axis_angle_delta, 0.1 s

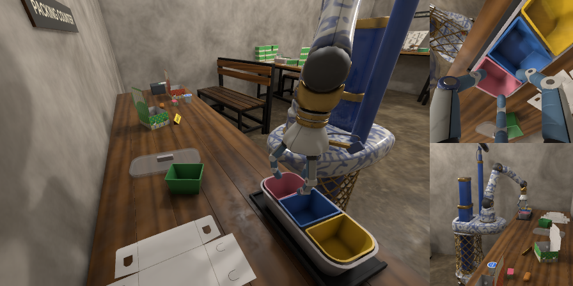R 363 270 102, 6 -3 -100, 99 15 6, 59, tips 0 -38 146, 32 19 146, -32 19 146. Base. Camera 663 534 422, -31 -81 -50, -92 39 -6

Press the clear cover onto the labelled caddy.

position: 3.9 -5.4 0.0; rotation: -0.06 0.08 0.99 10.4; gripper: 6.0; thumb: 0.0 0.0 0.0; index: 0.0 0.0 0.0; middle: -0.1 0.1 0.0
base: 0.0 0.0 0.0
